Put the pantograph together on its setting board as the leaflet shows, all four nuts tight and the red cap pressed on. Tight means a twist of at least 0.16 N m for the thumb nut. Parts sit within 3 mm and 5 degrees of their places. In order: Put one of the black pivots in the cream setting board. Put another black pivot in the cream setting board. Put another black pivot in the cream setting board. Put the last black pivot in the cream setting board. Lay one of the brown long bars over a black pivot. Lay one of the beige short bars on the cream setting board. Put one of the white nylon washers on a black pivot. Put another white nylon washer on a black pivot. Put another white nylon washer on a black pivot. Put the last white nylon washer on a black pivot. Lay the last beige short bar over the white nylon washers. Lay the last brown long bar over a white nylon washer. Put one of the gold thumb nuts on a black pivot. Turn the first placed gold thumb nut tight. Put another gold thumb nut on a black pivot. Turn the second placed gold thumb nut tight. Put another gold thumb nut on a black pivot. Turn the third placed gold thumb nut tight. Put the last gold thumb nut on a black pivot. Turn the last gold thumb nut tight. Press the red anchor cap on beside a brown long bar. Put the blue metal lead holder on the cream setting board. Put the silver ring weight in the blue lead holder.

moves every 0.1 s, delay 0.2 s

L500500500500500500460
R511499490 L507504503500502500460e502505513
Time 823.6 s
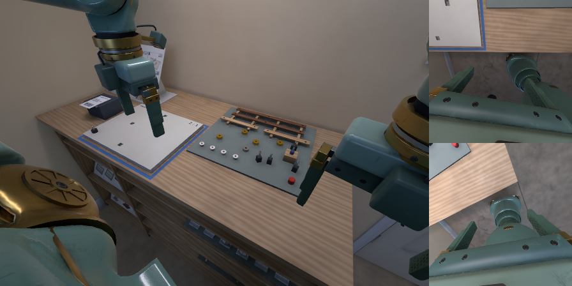C539 R544555275500600500574500432110e593493223 L462551329500600500573500432110e402489290

R528499476 L519509507500504500460e507510531
R541499466 L532515512500506500464e517508541
R545500463 L540520516500508500500
R544500462 L544523518500509500500
R544499463 L545524519501509499500
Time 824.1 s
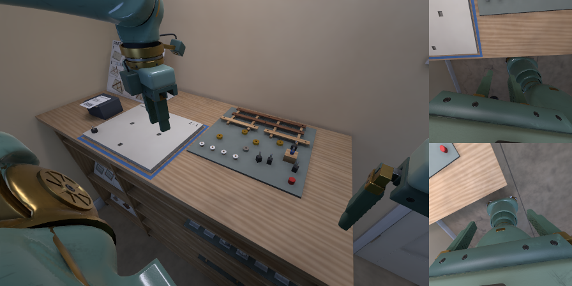C539 R556555265500600501574500432110e601495212 L472556333499600500569500427034e405492301

R544500463 L544523518501509499500
R544501462 L545523518501509499500
R544501462 L545523519501509498500e543511531
R545500462 L545524519500509498500e540519531
R544499462 L544523519500509498500e539526530
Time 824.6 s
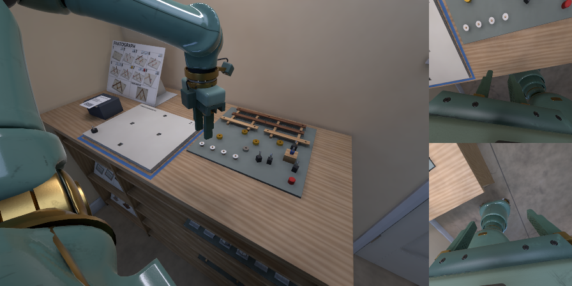C539 R580555245500600501574501432110e613503184 L496569343498600500556501417034e428491321

R544499462 L545523518501510499500e539531528
R544499463 L545523518501509499500e537533524
R545500463 L544524518501509499500e540532519
R545500463 L544523519501509499500e541529513
R545500463e489516470 L544523519501509499500
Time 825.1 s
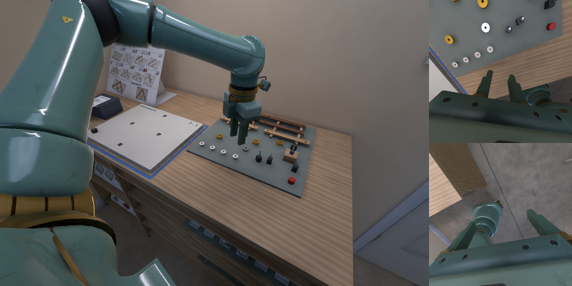C539 R603555226499600501574501432110e613517158 L519582353499600499541500409034e450505336

R544500463e488511474 L538522516501508498500
R544499463e490512479 L528521511501507498500
R541499465e492510485 L516515507501505499500e515518502
R537499469e494508489 L507507503
R526499479
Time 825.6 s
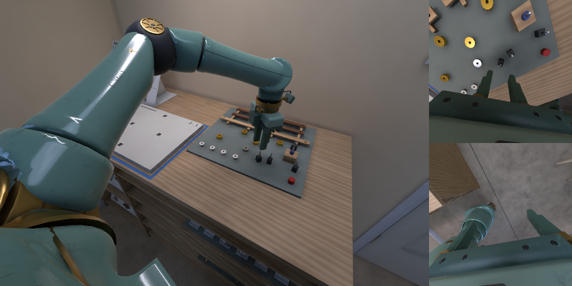C539 R627555207499600501574501432110e608527143 L538594361499600499528500404034e471518340

R511499490
hold
R500499500
hold
L501506500
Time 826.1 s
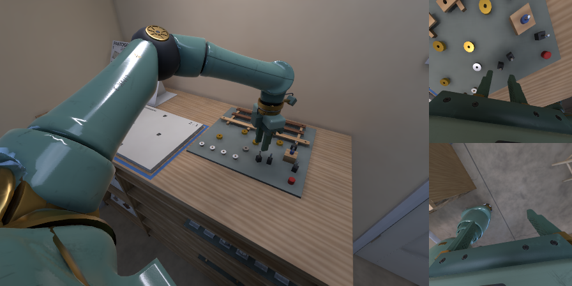C539 R636555200500600500574500432110e607529140 L539595362500600500527500404034e472520341

L502517501e502512502
L501525501500501500500e503519504
L501528501e503521504
L500524500
L499517499
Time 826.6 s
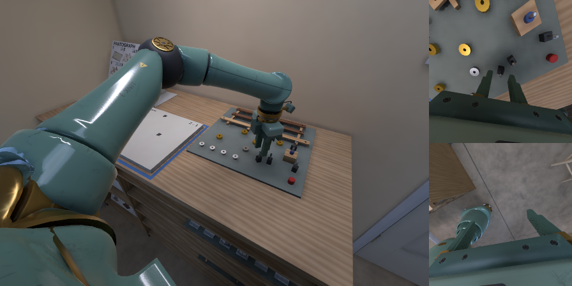C539 R636555200500600500574500432110e607529140 L539602362499600500526500403034e473525342

L499508499
L499503499
hold
L500500500500500499466
hold
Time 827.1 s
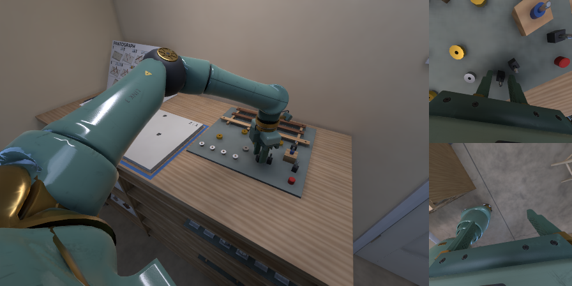C539 R636555200500600500574500432110e607529140 L539609362500600500526500403034e474530342

L499499500500500500500
hold
hold
hold
L501486499
L500471500500501500500
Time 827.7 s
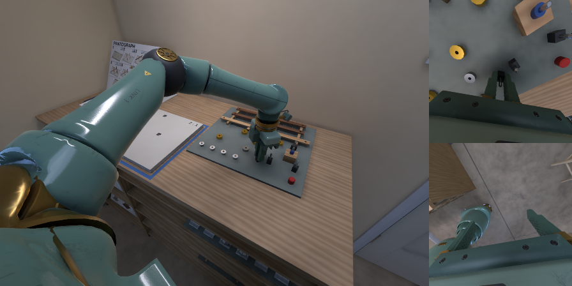C539 R636555200500600500574500432110e607529140 L539609362500600500526500403015e474530343

L492459503500503500500
L482458506500506500500e480483501
L467470512500510501500e466491503
L456485517499512501500
L450495520499513500500
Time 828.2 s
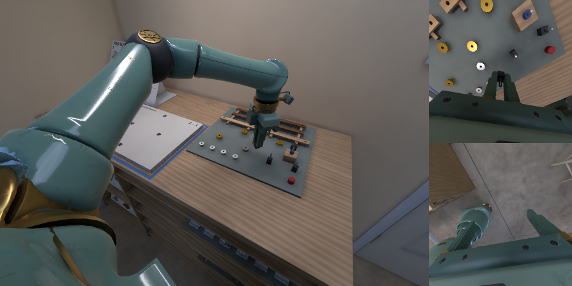C539 R636555200500600500574500432110e607529140 L535592364501600501520501402015e468522342

L449499520500513500500e458500499
L449500520500513501500
L450499520500514501500
L450500520500514501500e464503494
L450500520500513501500
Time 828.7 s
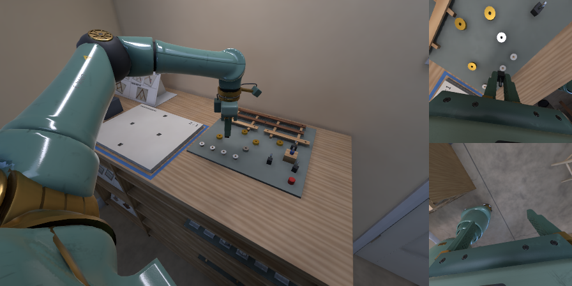C539 R636555200500600500574500432110e607529140 L508590374500600500495500400015e446522343

L451499520500513500500
L450500520500513500500
L450500520500513501500
L451499519501513501500
L451499519501513500500
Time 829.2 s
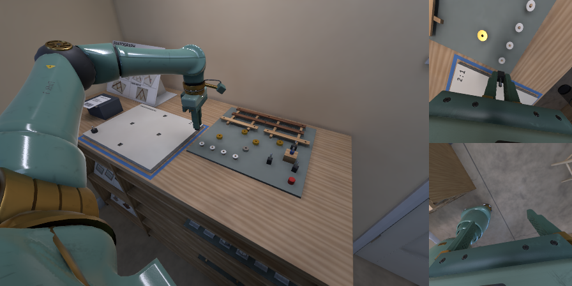C539 R636555200500600500574500432110e607529140 L482590385501600500470500404015e428526339

L450500520500513500500
L450500520500513501500
L451499520501513501500
L451499520501513501500
L453499519500513500500
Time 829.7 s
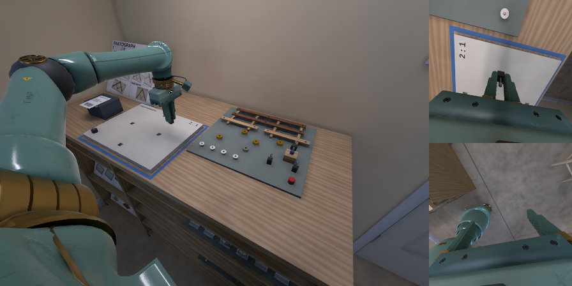C539 R636555200500600500574500432110e607529140 L455590395500600500448500415015e417531335

L459499516500511500500
L469499513501508501500
L483500507501504501500
hold
L500499500
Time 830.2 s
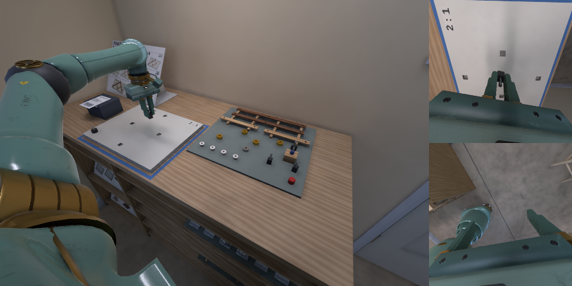C539 R636555200500600500574500432110e607529140 L434590404500600500432500426015e415533334

hold
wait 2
B501500501
B504501504
R500500500 B509502509
B514503514
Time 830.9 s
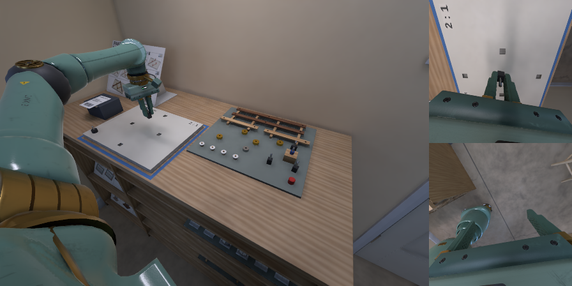C539 R636555200500600500574500432110e607529140 L434590404500600500432500426015e415533334

B518504518
B521505521
B524505524
B526506526
B528506527
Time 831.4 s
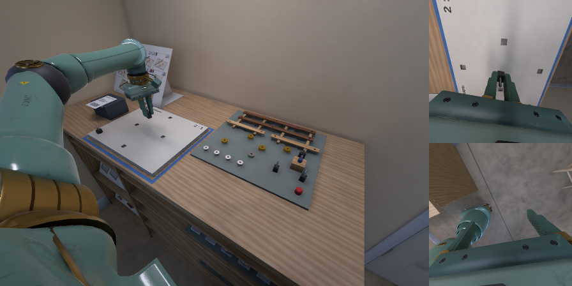C539 R636555200500600500574500432110e607529140 L434590404500600500432500426015e415533334

B528506527
B527506527
B525506525
B523505522
B520505519
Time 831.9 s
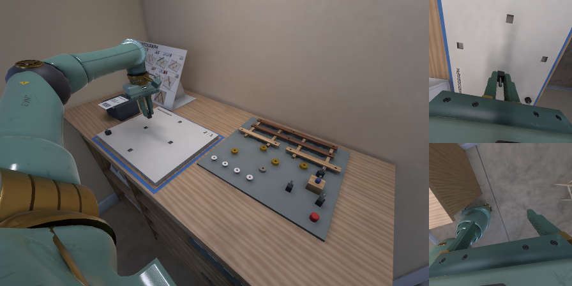C539 R636555200500600500574500432110e607529140 L434590404500600500432500426015e414533334

B516504515
B511502511
B506501507
hold
hold
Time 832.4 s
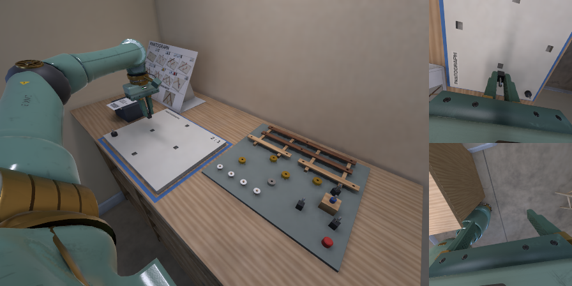C539 R636555200500600500574500432110e607529140 L434590404500600500432500426015e415533333

hold
hold
L500511500500500498500
L500523501500500495500
L499529501500501494500
